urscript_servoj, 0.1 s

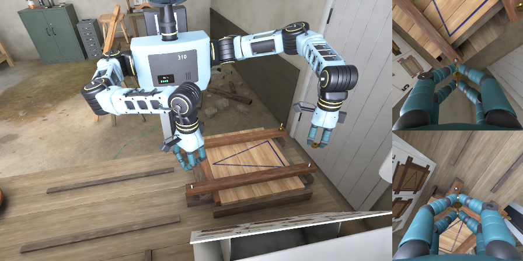R joints 90 8 -79 67 84 -101 -154, 531 -10 194, 1 -3 -100, -85 -53 0, 0, tips 19 -6 129, 19 7 130, -19 6 131, -19 -7 130. L joints 120 57 -125 77 -74 84 154, 534 406 190, 2 2 -100, -75 66 0, 0, tips 18 6 130, 19 -7 130, -19 -6 131, -19 7 130. Torso joints 579. Base. Camera 983 -47 676, -78 11 -62, 18 98 -6
servoj([1.5696, 0.1416, -1.3705, 1.1733, 1.4656, -1.7671, -2.6848]) # right
rq_move(255) # right
set_thumb([0.019, -0.006, 0.129]) # right
set_index([0.019, 0.007, 0.130]) # right
set_middle([-0.019, 0.006, 0.131]) # right
set_ring([-0.019, -0.007, 0.130]) # right
servoj([2.0997, 0.9882, -2.1762, 1.3499, -1.2935, 1.4738, 2.6815]) # left
rq_move(255) # left
set_thumb([0.018, 0.006, 0.130]) # left
set_index([0.019, -0.007, 0.130]) # left
set_middle([-0.019, -0.006, 0.131]) # left
set_ring([-0.019, 0.007, 0.130]) # left
set_torso([0.579])
set_base([0.000, 0.000, 0.0000])

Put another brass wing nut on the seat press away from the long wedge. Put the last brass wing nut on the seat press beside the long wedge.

servoj([1.5624, 0.0982, -1.4541, 1.2084, 1.3730, -1.7601, -2.6185]) # right
set_thumb([0.019, 0.016, 0.116]) # right
set_index([0.019, -0.028, 0.101]) # right
set_middle([-0.019, -0.031, 0.099]) # right
set_ring([-0.019, 0.031, 0.100]) # right
servoj([2.0907, 1.0479, -2.1876, 1.5274, -1.4726, 1.3751, 2.8172]) # left
set_thumb([0.018, -0.016, 0.117]) # left
set_index([0.019, 0.030, 0.100]) # left
set_middle([-0.019, 0.031, 0.098]) # left
set_ring([-0.019, -0.029, 0.101]) # left
set_base([0.000, 0.000, -0.0001])
